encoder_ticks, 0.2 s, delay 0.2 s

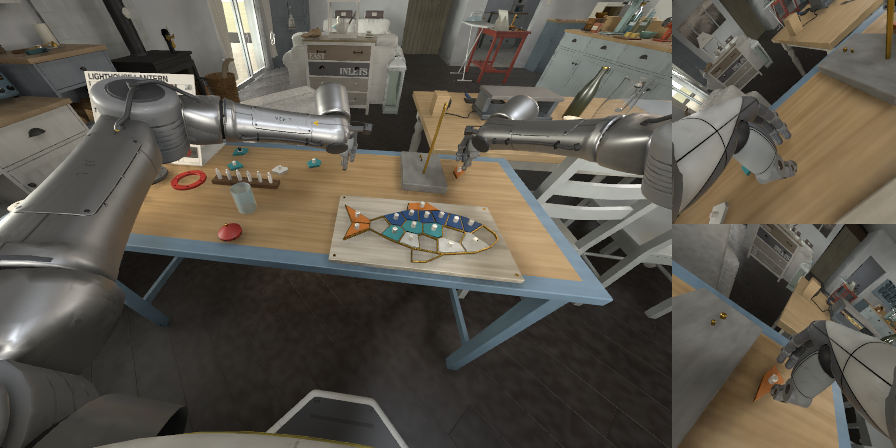R joints 91 51 -106 64 82 -36 47, 887 -341 33, 7 0 -100, 100 -4 7, 34, tips 14 26 134, 26 76 135, 6 76 135, -11 44 71. L joints 92 41 -89 89 62 -58 71, 787 55 64, 3 0 -100, -99 15 -3, 35, tips 14 -25 134, 26 -76 135, 7 -76 135, -11 -43 71. Torso joints 555. Base. Head 7 45. Camera 137 9 441, 69 9 -72, 13 -99 0
3089,2625,847,2775,2986,1643,2586,34,14,26,134,26,76,135,6,76,135,-11,44,71,3098,2519,1034,3065,2748,1383,2854,35,14,-25,134,26,-76,135,7,-76,135,-11,-43,71,555,0,0,2048,2130,2564

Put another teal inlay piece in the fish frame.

3089,2625,847,2775,2987,1642,2586,35,14,26,134,26,76,135,6,76,135,-11,44,71,3101,2475,1004,2896,2742,1263,3022,35,15,-25,134,25,-76,135,7,-76,135,-11,-43,71,555,0,0,2048,2130,2564
